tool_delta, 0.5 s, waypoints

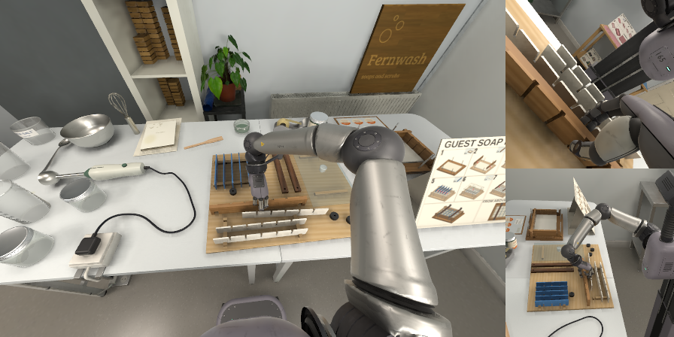R 29 508 295, 0 100 0, 11 0 -99, 23, tips 13 22 105, 20 58 106, 5 57 105, -9 34 55. Base. Head -6 49. Camera 564, 0 75 66, 100 0 0

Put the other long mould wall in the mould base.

R500500500500500500483t500508500i500491499m500492500r500500500 B500500500
